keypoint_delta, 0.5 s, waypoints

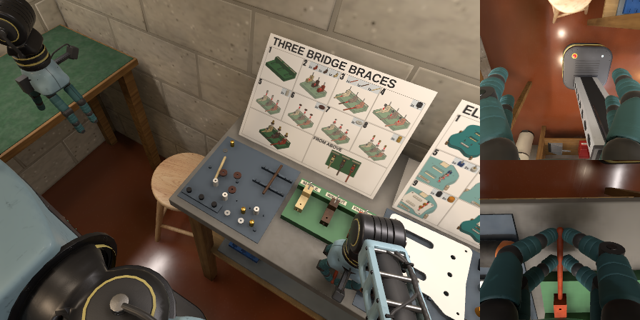R 231 675 189, 1 100 3, -85 -1 53, 2, tips 19 -9 131, 19 9 131, -19 9 131, -19 -9 131. L -392 506 500, 0 100 0, 86 0 -52, 112, tips 19 66 131, 19 -66 131, -19 -66 131, -19 66 131. Base. Camera 1553, 2 81 59, 100 -2 0

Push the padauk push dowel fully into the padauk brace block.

R510497515492499496500499491t500508497i500488494m500488495r500512494 L500500500500500500500500500 B500500500
